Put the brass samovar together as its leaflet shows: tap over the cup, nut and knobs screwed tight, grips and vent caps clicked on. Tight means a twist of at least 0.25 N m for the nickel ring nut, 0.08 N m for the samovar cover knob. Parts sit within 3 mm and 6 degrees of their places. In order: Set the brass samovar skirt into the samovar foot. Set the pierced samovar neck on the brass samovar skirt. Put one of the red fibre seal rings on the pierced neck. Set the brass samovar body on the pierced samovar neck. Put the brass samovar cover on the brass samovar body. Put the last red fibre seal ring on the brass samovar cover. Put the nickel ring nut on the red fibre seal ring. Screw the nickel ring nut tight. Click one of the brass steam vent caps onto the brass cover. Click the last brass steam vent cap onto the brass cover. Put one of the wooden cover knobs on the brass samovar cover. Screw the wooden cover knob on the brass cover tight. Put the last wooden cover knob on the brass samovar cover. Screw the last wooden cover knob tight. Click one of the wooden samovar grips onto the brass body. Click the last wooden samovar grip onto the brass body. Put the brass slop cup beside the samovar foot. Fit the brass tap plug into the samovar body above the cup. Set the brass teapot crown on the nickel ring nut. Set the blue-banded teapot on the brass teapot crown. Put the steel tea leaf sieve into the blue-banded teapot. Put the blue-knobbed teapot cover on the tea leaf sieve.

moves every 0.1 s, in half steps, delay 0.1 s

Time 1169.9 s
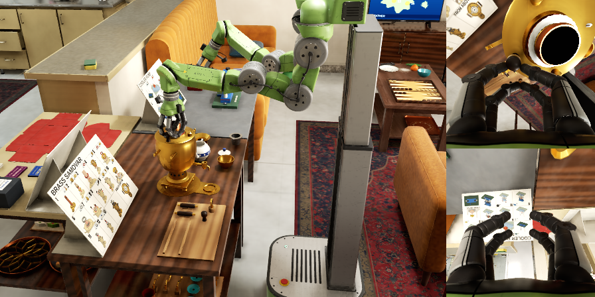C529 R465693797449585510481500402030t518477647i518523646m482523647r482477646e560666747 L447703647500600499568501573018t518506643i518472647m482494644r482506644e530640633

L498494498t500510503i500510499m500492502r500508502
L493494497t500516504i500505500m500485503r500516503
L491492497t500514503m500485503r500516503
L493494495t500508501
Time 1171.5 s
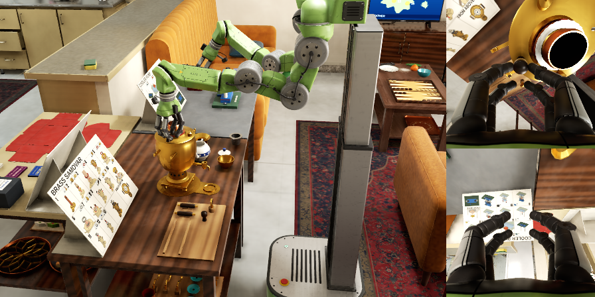C529 R465693798449585510481500402030t518477647i518523646m482523647r482477646e560666747 L444703646501600499569500573020t518518646i518482647m482489645r482511645e526640633

Lm500511495r500490495
Lt500488496r500493498
Lm500506498r500494498
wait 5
L502486500
L500482500
hold
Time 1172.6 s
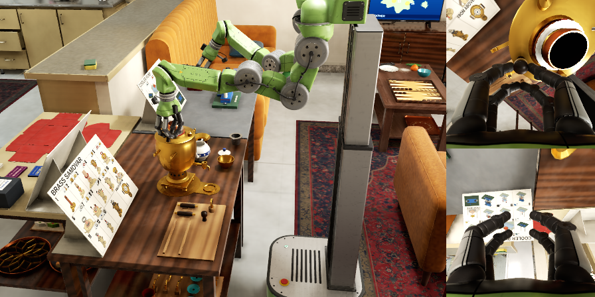C529 R465693798449585510481500402030t518477647i518523646m482523647r482477646e560666747 L444703646501600499569500573019t518518646i518482646m482494643r482506643e526640633

hold
L500480500501508506500
L498482498501516506500t500485494i500520492m500510496r500491496
L500486498501518506500t500484493m500511495r500490495
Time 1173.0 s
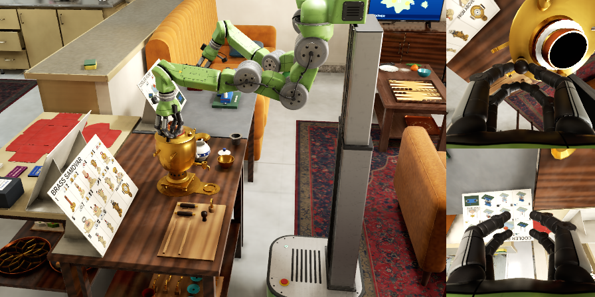C529 R465693798449585510481500402030t518477647i518523646m482523647r482477646e560666747 L444702646501600499572500570019t518518647i518483646m482494643r482506643e526640633

L502488498503518504500t500482493i500521491m500512495r500489495
L502490498502520502500
L502492498500520502500
L502492498501518504500
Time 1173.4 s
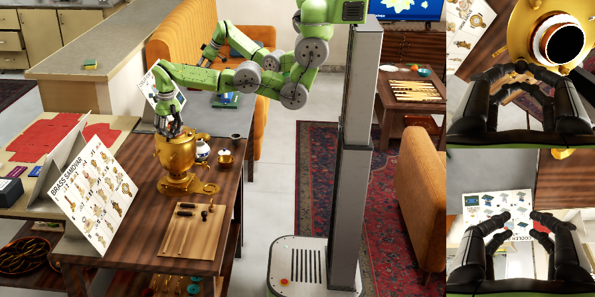C529 R465693798449585510481500402030t518477647i518523646m482523647r482477646e560666747 L443702645501600499581500559018t518518647i518484646m482495643r482506643e525640633

L504494497501518504500
L503494495502520502500
L503494495502520502500
L503494495500518502500
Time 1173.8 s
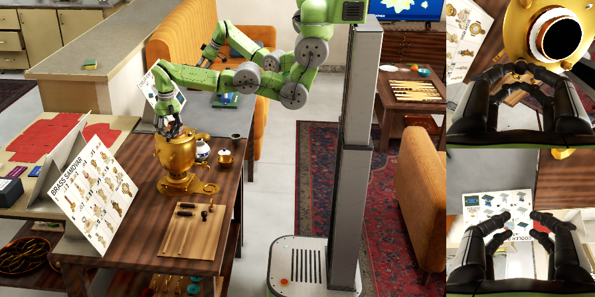C529 R465693798449585510481500402030t518477647i518523646m482523647r482477646e560666747 L443703645501600500588500547018t519517647i518484646m482495643r482506643e525641633

L503492495500518502500
L503492495501520504500
L501492496501518504500
L503492495500514502500
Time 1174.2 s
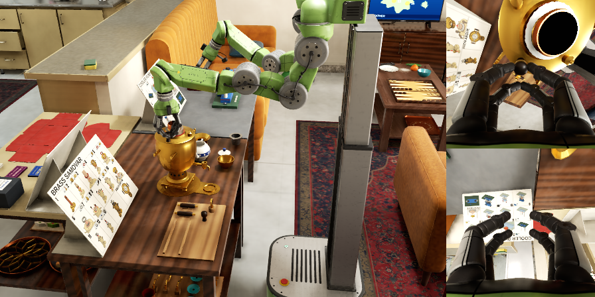C529 R465693798449585510481500402030t518477647i518523646m482523647r482477646e561666747 L442703645500600500594500535017t519517647i518483646m482495643r482506643e524642633

R505498495 L506492497501496504500
hold
hold
R506502497
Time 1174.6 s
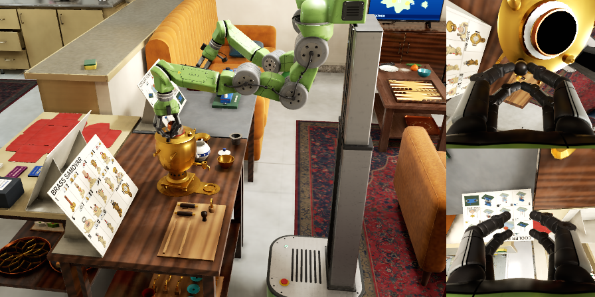C529 R465693798449585510481500402030t518477647i518523646m482523647r482477646e560666747 L442703645500600500594500535017t519516647i518483646m482495643r482506643e525642633

hold
R505502493t500496500i500504500m500504500r500496500
R507506479499500496500t500495500i500505500m500505500r500495500
R509516458498500490500
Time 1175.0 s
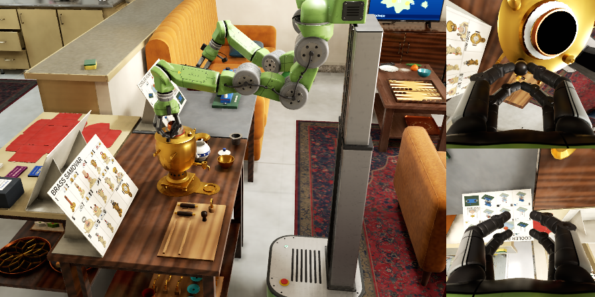C529 R465693797449586510481500402034t518474647i518525646m482525647r482475646e561666746 L442703645500600500594500535017t519516647i518483646m482495643r482506643e525642633

R511526431497500484500 L505492495
R513534409496500478500
R513538394494500477500
R514542388494500475500
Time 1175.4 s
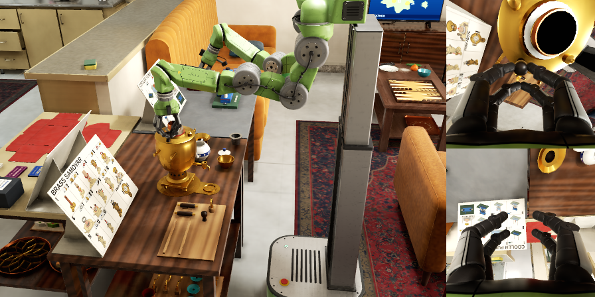C529 R467699782461592508481500402040t518472647i518528646m482528647r482472646e561667739 L442703645500600500594500535017t519517647i518483646m482495643r482506643e525642633

R515544386493498473500
R516544388493498473500
R516542388494500475500 Li501522491r500488494
R516542388496500474500 Li501521491
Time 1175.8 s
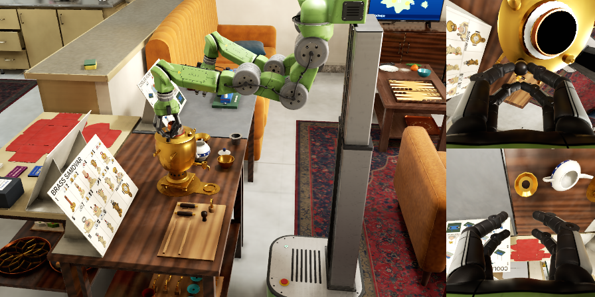C529 R470708757479598504481500402040t518472647i518528646m482528647r482472646e560667731 L442703645500600500594500535017t519517647i518483646m482495643r482506643e525642633

R518542388494500479500 Li501521491
R522540387495500485500e461496472 Li501522491
R528538388496498490500 Li502521491
R530536388 Li502521491
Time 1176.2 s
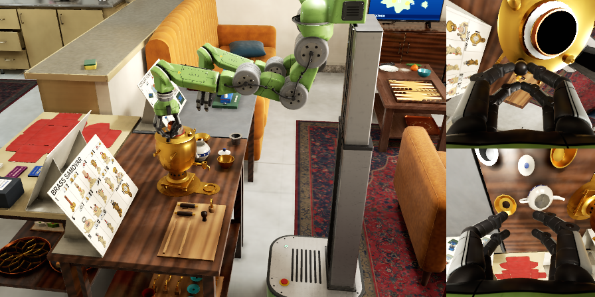C529 R474717733493600502481501402040t518472647i518528646m482528647r482472646e560668724 L442703645500600500594500535017t519517647i518483646m482495643r482506643e525641633

R532536389 Li502521491
R534534389501500504500 Li502522491
R538532390502500510500 Li502521491
R538532390500500512500 Li502521491
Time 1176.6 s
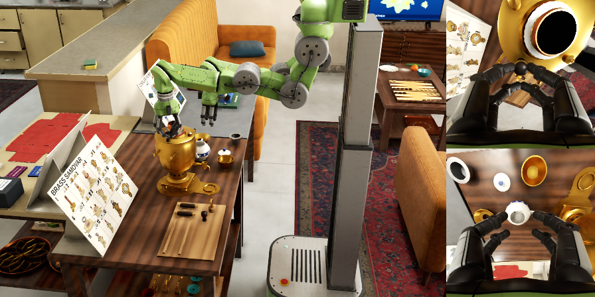C529 R481724709492600503482501402040t518472647i518528646m482528647r482472646e568674718 L442703645500600500594500535017t519517647i518483646m482495643r482506643e525641633

R538532388500500512500 Li502521491
R536530389501500516500 Li502521491
R532530391504500524500 Li502521491
R528530398508502535500 Li502521491
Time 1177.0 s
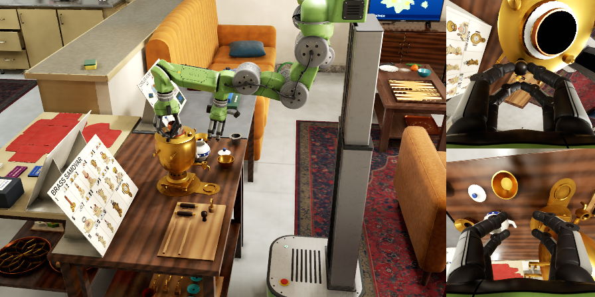C529 R488731686481598505481501402040t518472647i518528646m482528647r482472646e576680714 L442703645500600500594500535017t519517647i518483646m482495643r482506643e525641633

R521528405510502549500 Li502521491
R514524413512502559500 Li502521491
R507522420513504563500 Li502521491
R502520429512502559500 Li502521491
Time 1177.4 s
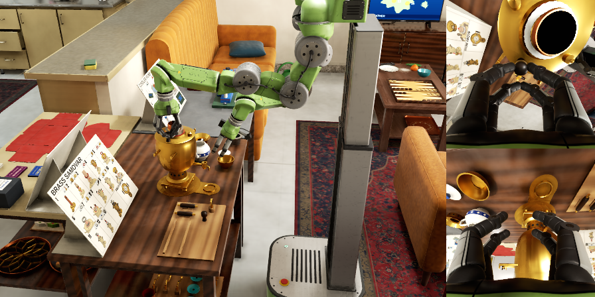C529 R491736666447584513478502402040t518472647i518528646m482528647r482472646e583686712 L442703645499600500594500535017t519517647i518483646m482495643r482506643e525641633

R498520438510500549500 Li502521491
R492516451506500536500 Li502521491
R488512465503500520500 Li503521491
R489508482 Li503521491
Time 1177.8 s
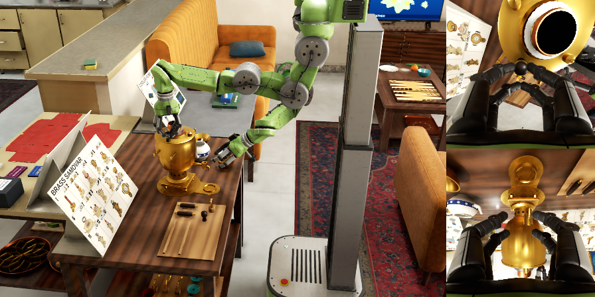C529 R489739654423562519477500403040t518472647i518528646m482528647r482472646e582688705 L442703645499600500594501535017t519517647i518484646m482495643r482506643e525641633

R495504493 Li503521491
Li503521491
Li503521491
Li503521491
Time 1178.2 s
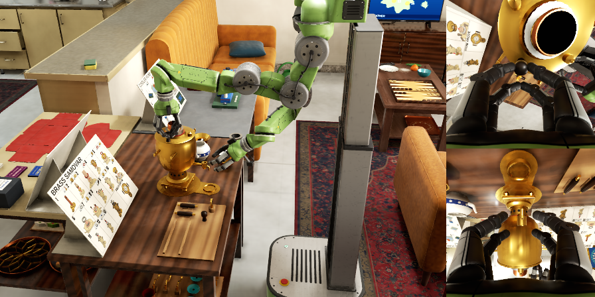C529 R487740653423561519477500403040t518472647i518528646m482528647r482472646e581688704 L442703645499600500594500535017t519517647i518484646m482495643r482506643e525641633

Li503521491
Lt499483492i503521491
Li503521491
Li503521491
Li503521491
Li503521491
R506500497 Li503521492
Li503521492
Li503521491
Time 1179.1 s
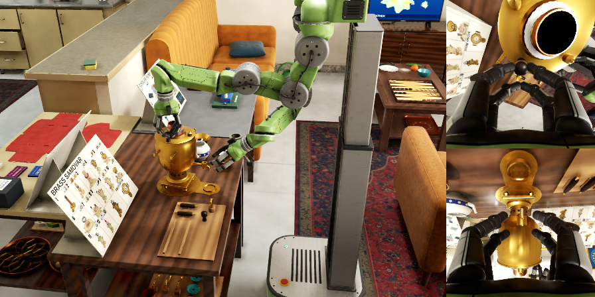C529 R487740652423561518477500403040t518472647i518528646m482528647r482472646e581688704 L442703645499600500594501535017t519517647i518484647m482495643r482506643e525641633

R504502499 Li503521491
Li503521491
Li504521491
R496506501500502500500 Li504521491
R486516502500504500500 Li504521491
R476524502500506500500 Li504521491
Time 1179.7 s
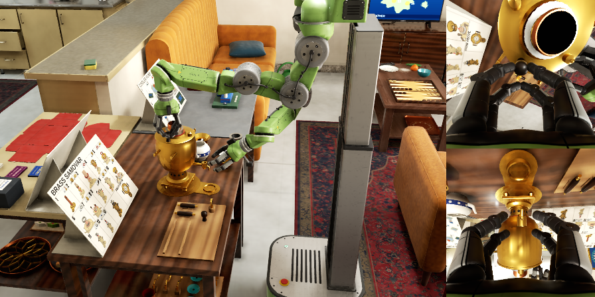C529 R485741653423561520475500403040t518472647i518528646m482528647r482472646e580688703 L442703645499600500594501535017t519517647i518484647m482495643r482506643e525641633

R472528503500508500500 Li504521491
R476526504500506500500 Li504521491
R485520505500504500500 Li504521491
R492510501 Li504520491
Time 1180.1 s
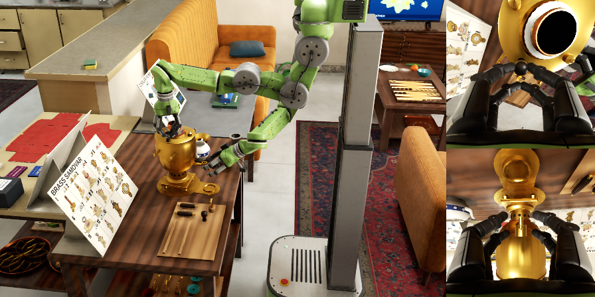C529 R480747653424561523471500404040t518472647i518528646m482528647r482472646e576687698 L442703645499600500594500535017t519517647i518484647m482495643r482506643e525641633

Li504521491
Li504521491
R504500501t500501500m500498500r500501500 Li504520491
Rt500507500i500494500m500493500r500506500 Li504521491
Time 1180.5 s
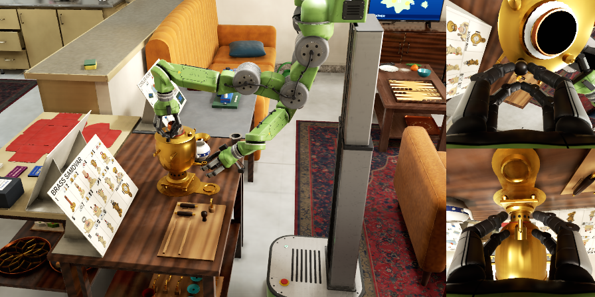C529 R479747654424561523471500404040t518472647i518528646m482528647r482472646e575687698 L442703645499600500594500535017t519517647i518484647m482495643r482506643e525641633

Rt500512500i500489500m500487500r500511500 Li504521491
Rt500512500i500489500r500511500 Li504520491
Rt500505500i500495500m500494500r500505500 Li504520491
Rt500503500i500495500m500499499r500505500 Li504520491
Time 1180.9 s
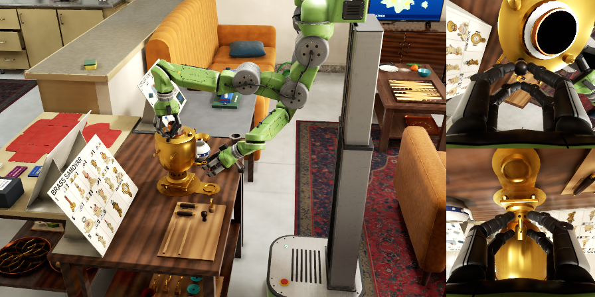C529 R479747654424561523471500404017t518484647i518518646m482518647r482481647e575687698 L442703645499600500594500535017t519517647i518484647m482495643r482506643e525641633

Rt500503499i500496499m500493498r500505499 Li504520491
Rt500508496i500489495m500485494r500513495 Li504520491
Rt500513494i500482492m500477490r500521491 Li504520491
Li505520491
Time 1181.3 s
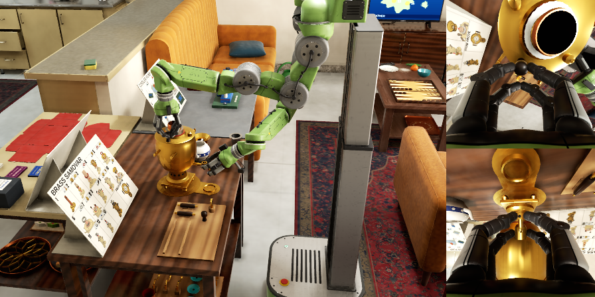C529 R479747654424561523471500404000t518492643i518508643m482516647r482483646e575687698 L442703645499600500594500535017t519517647i518484646m482495643r482506643e525641633

Rt500505498i500492497r500519492 Li505520491
Rt500501500i500497499m500483494r500515494 Li505520492
Rt500499501i500499500m500485495r500513495 Li505520492
Rt500498501i500501500m500487495r500511496 Li505520491
Rt500498501i500502501m500489496r500509497 Li505520491
Rt500497501i500504501m500491497r500507497 Li505520491
Rm500492497r500507498 Li505520491
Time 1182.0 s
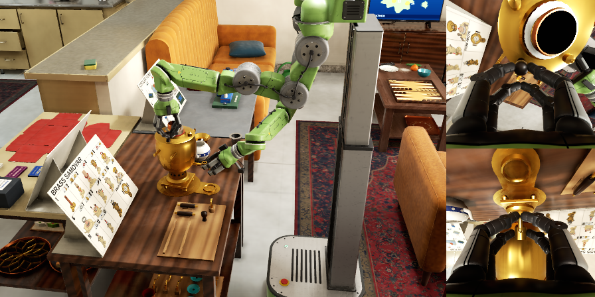C529 R479747654424561523471500404002t519491644i518509644m482516647r482482646e575687698 L442703645500600500594500535017t519517647i518484646m482495643r482506643e525641633

Rm500491496r500508497 Lt499482492i505521491m500512494r500487494
Ri500500499 L505496495500512500500t499477489i505528487m500518490r500481490e454502506
Rt500503498i500495498m500486494r500513495e478492488 L503498495500526500500i505529486m500519489r500480489e452514506
Rt500506498i500491497m500482493r500517494 L503498495500532500500i505529486
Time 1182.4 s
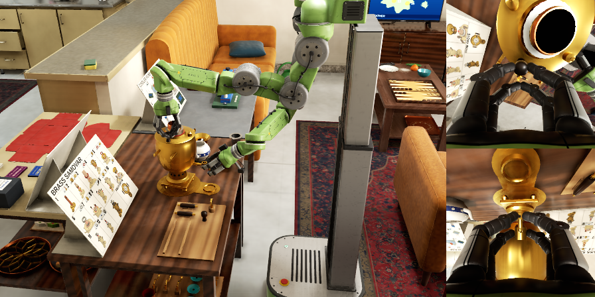C529 R479747654424561523471500404003t519490644i518509643m482517646r482482646e575687698 L442703645500600500596500526016t519516646i518484646m482495643r482505643e524644633

Rt500507497i500490496m500479491r500519492 L505498493i505529486e456504505
Rm500478491r500519492 L507498493498506502500t499478489i505529486
Rt500502499i500495498m500482493r500516494 Li505528486
Rt500500499i500497499m500484494r500514495 Li505529486
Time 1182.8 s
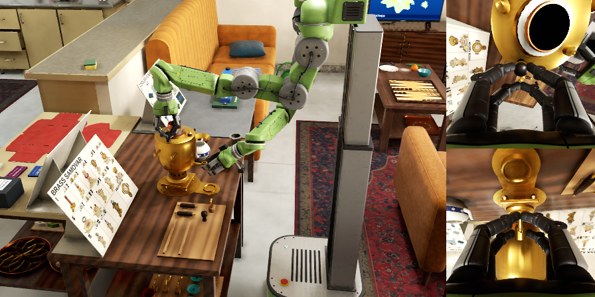C529 R479747654424561523471500404000t519493643i518507643m482516646r482483646e575688698 L441703645500600500598500518016t519516646i518484646m482495643r482505643e524646633

L510500498500500500500i505529486
Li505529486
R504500501 Li505529486
Rm500485494 Li505529486
Li505529486
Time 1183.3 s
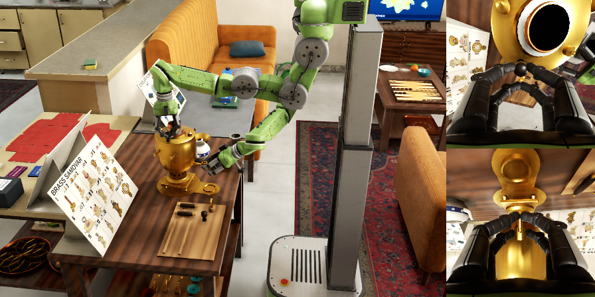C529 R479747654424561523471500404000t519492643i518507643m482516646r482482646e575688698 L442703645500600500598500518016t519516646i518484646m482495643r482505643e524645633

Rt499504499i500494497m500482493r500517493 L508500497500508500500i506529486
Rm500481492r500518493 L506502497500522500500i506529486
L503500495500534500500i506529486
R504498499t500502499i500496498m500483493r500515494 L503500493500538502500i506529486
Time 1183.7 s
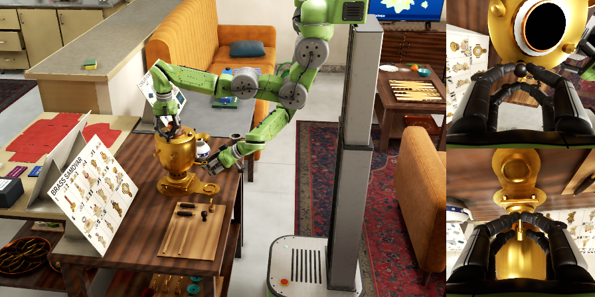C529 R479747654424561523471500404000t518493643i518506643m482516646r482483646e575688698 L441703646501600501600499504014t519515645i518485646m482495643r482505643e523646633

Rt500500499i500498499m500485494r500513495 L501500494500538502500i506529486
Rt500499500i500499500m500487495r500512496 L501498492498536500500i506527486
Ri500501500r500511496 L501498492498536500500i506526486
Rt500502500i500497499m500484494r500514495 L501498492500538502500i506526487
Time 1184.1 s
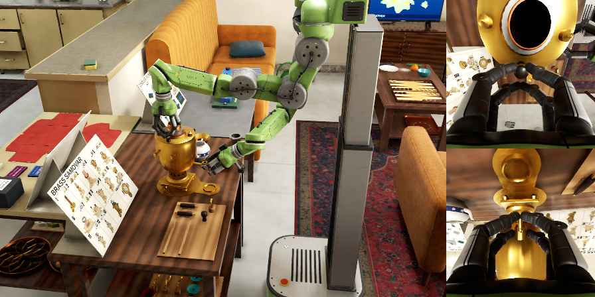C529 R479747654424561523471500404000t519492643i518508643m482517646r482483646e575688698 L440703647501600501597499476010t519514645i518488645m482495643r482505643e522647633

Rt500503499i500495497m500483493r500515494 L498498490500538502500i506524488
Ri500494497m500482493 L498498490500536502500i506523488
Rt500501499i500496498m500484494r500514495 L496498490498536502500i506523489
Ri500498499m500485494r500513495 L496496490498536502500i506522489
